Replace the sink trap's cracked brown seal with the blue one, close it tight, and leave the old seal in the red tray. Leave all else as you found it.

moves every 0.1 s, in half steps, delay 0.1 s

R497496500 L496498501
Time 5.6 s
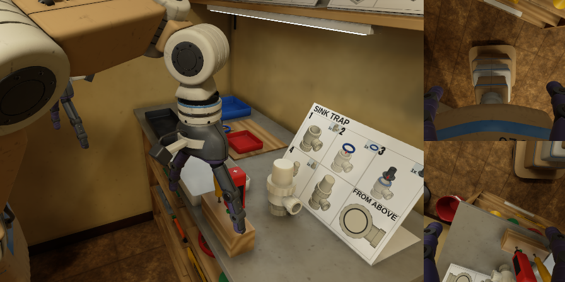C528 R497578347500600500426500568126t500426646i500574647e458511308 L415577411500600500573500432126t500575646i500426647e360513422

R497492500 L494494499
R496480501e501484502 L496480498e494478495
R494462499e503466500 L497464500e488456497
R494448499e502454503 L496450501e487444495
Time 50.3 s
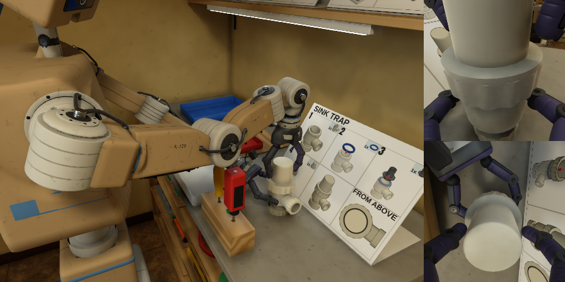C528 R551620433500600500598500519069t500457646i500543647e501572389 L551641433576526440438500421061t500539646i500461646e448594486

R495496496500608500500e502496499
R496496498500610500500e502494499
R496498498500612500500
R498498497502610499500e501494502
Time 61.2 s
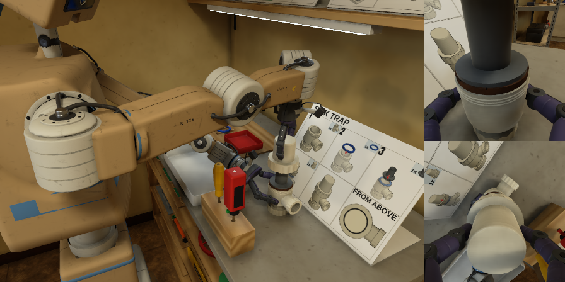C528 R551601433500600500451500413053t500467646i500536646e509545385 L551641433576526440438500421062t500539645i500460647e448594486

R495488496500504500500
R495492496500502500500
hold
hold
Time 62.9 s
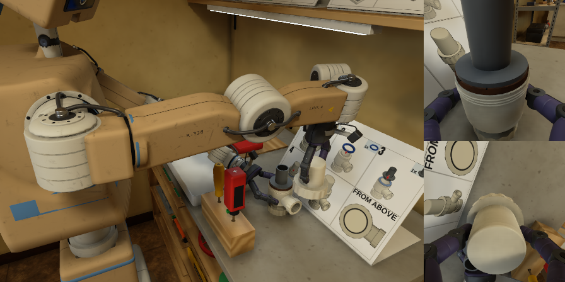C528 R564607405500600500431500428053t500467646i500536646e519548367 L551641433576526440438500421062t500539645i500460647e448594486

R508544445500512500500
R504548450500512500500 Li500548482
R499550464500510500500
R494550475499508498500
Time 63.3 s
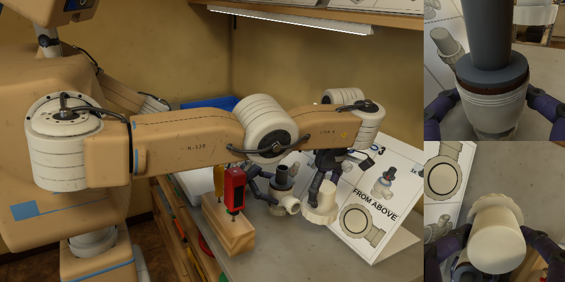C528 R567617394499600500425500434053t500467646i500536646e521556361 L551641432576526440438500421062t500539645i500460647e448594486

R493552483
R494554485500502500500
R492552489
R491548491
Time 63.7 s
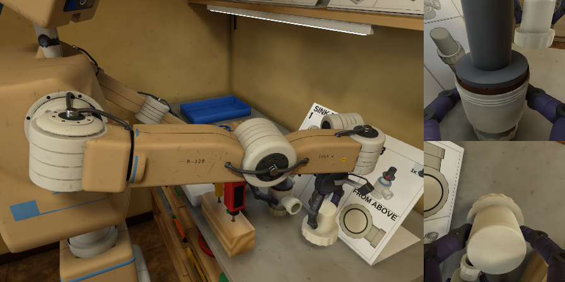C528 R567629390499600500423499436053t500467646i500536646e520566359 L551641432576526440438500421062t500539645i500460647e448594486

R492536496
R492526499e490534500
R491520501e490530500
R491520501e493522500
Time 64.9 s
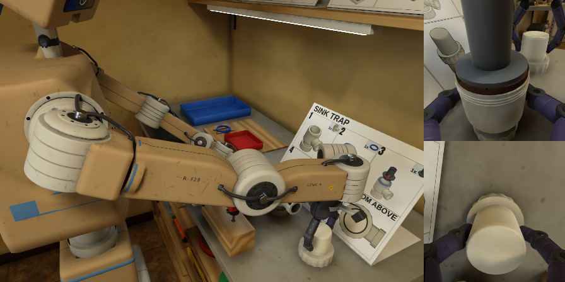C528 R567643389499600500423500436053t500467646i500536646e517576359 L551641432576526440438500421062t500539645i500460647e448594486

Rt500516496i500475494
R492498499t500501500i500499500
Rt500498500i500502500
R494498499t500496500i500504500
Rt500492500i500507500
Rt500491500i500507500
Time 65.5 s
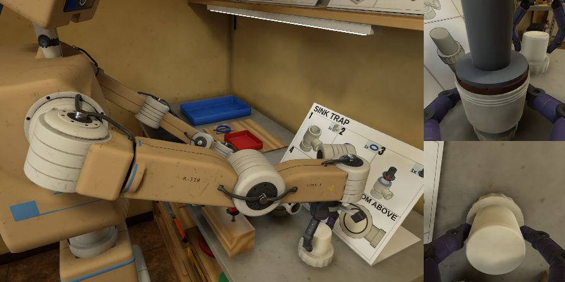C528 R567643389499600500423500436060t500463646i500539646e517576358 L551641432576526440438500421062t500539645i500460647e448594486

Rt500494500i500503500
Rt500498500
R493496500
Rt500501500
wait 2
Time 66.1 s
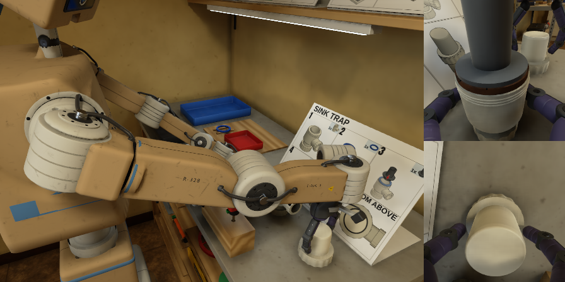C528 R567643389500600500423500436071t500456646i500544646e517576358 L551641432576526440438500421062t500539645i500460647e448594486

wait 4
R494494502
R495494503
hold
hold
hold
R493478500
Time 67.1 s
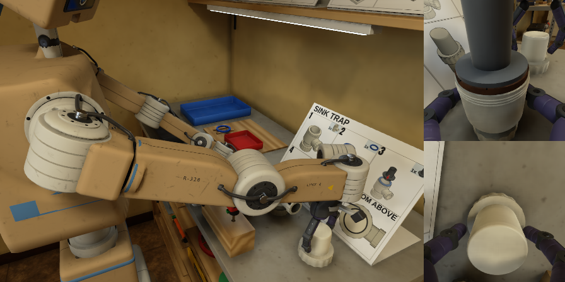C528 R567643390500600500423500436071t500456646i500544646e517576359 L551641432576526440438500421062t500539645i500460647e448594486

R493460500
R493444500
R494434499
R494434499500502500500
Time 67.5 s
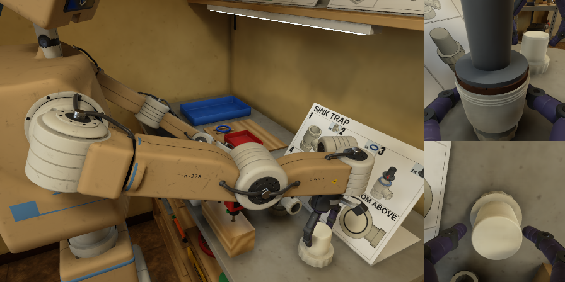C528 R567635390500600500423500436071t500457646i500544646e519569359 L551641432576526440438500421062t500539645i500460647e448595486

R493438500500506500500
R491448504498518501500e505468507
R491454511498528501500e501478512
R488458521498532501500
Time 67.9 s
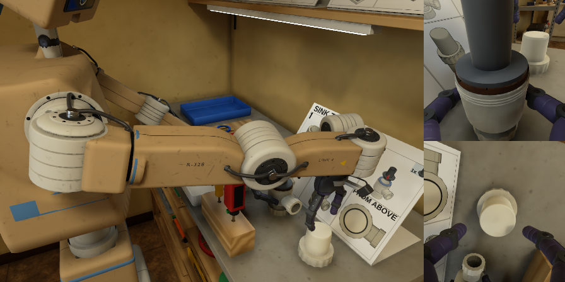C528 R567624391500600500417500444071t500457646i500544646e520561361 L551641432576526440438500421062t500539645i500460647e448594486

R487460526500534500500
R486464532500536500500e498466514
R484468536500536500500e497470520
R483474539500536500500e492482520
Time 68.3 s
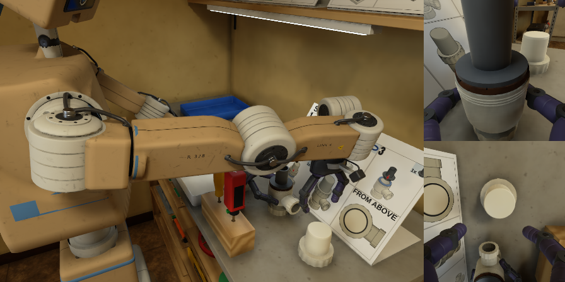C528 R566616397500600500406500466071t500457646i500544646e520554364 L551641432576526440438500421062t500539645i500460647e448594486

R482478537500536500500e492494523
R483480534500534500500
R482484533500536500500
R480486531500534500500
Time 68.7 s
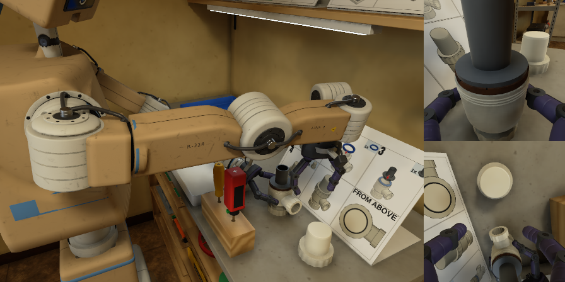C528 R563613405500600500400500491071t500457646i500544646e518553369 L551641432576526440438500421062t500539645i500460647e448594486

R479486530500534500500
R479488530502534499500
R480490531502536499500
R479490532500536500500
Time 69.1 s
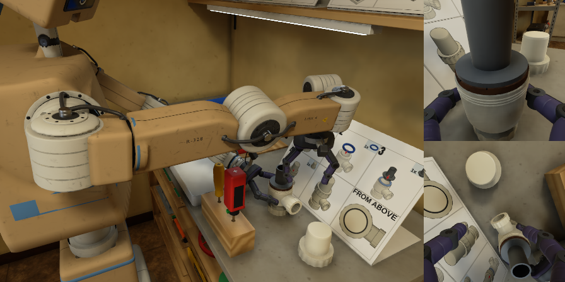C528 R560611411500600500401500517071t500457646i500544646e516552373 L551641432576526440438500421062t500539645i500460647e448594486

R480490531500534500500
R480490531500534500500
R482492530500534500500
R482492530500534500500
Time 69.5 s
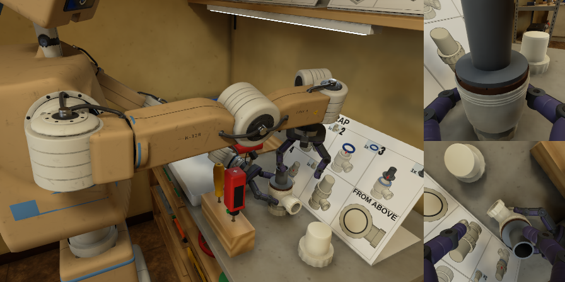C528 R557609418500600500409500542071t500457646i500544646e514551377 L551641432576526440438500421062t500539645i500460647e448594486

R481494528502534499500e490510520
R481494528502534499500e487512516
R483496524500534500500e488510518
R482498523500534500500
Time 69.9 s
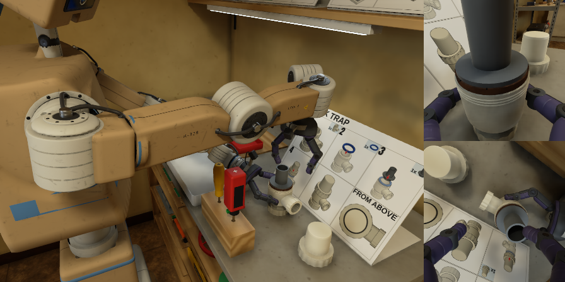C528 R555609425500600500422500563071t500457646i500544646e512553381 L551641433576526440438500421062t500539645i500460647e448594486

R482502520502534499500
R482506520502534499500e494496512
R484508519500534500500
R486506515500532500500
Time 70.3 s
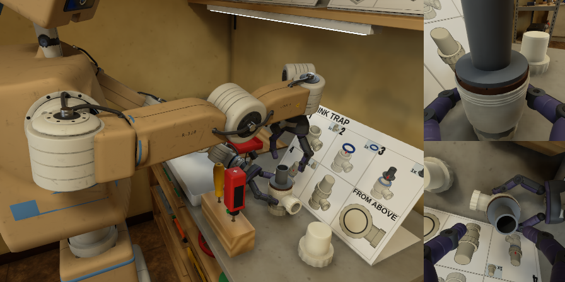C528 R552610430500600500441500581071t500457646i500544646e510553384 L551641433576526440438500421062t500539645i500460647e448594486

R487506512502528499500
R489504508502522499500
R491502504500514500500
R493500500
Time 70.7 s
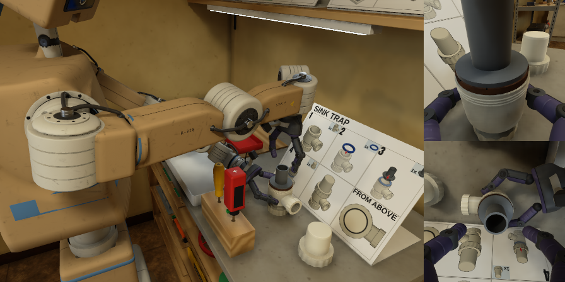C528 R551612433500600500457500590071t500457646i500544646e509554385 L551641433576526440438500421062t500539645i500460647e448594486

hold
hold
hold
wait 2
R494498492
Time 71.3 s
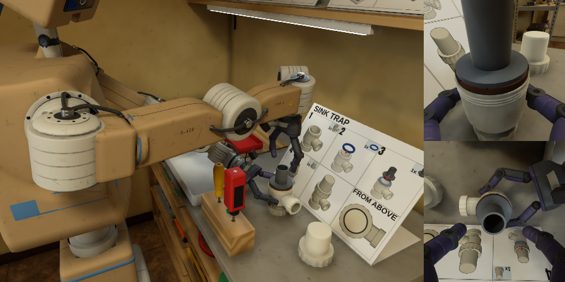C528 R551612434500600500458500591071t500457646i500544646e509554385 L551641433576526440438500421062t500539645i500460647e448594486

hold
hold
hold
R492502496t500505500i500495500
R492508496
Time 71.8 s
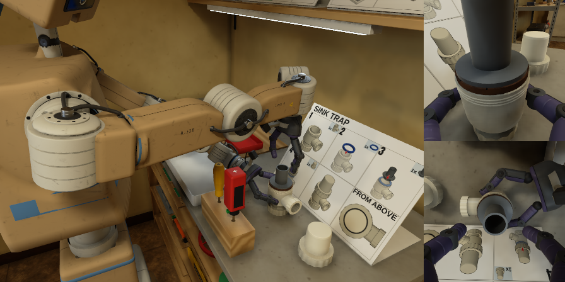C528 R551612433500600500458500591070t500457646i500544646e509555385 L551641433576526440438500421062t500539645i500460647e448594486

R494516495t500505500i500495500
R494522495t500505500i500495500
R495526496i500495500
R495526496i500495500
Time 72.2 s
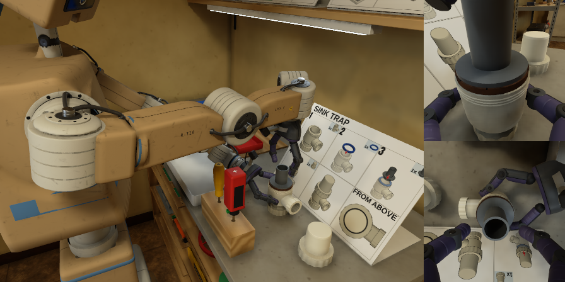C528 R551617433500600500458500591058t500463646i500538646e509558385 L551641433576526440438500421062t500539645i500460647e448594486

R495522496t500512498i500483497
R495518496t500504499i500494499
R495512496t500498501i500502501
R495506496t500494501i500508502
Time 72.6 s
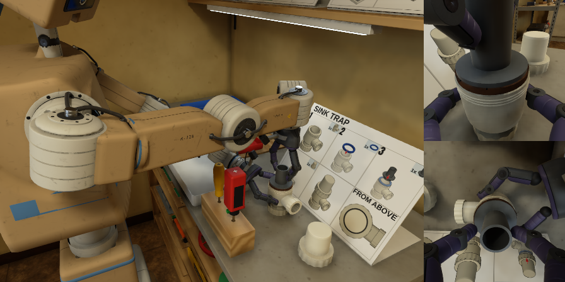C528 R551622433500600500458500591040t500471645i500527645e508560385 L551641433576526440438500421062t500539645i500460647e448594486

hold
R492498496500502500500i500502500
hold
hold
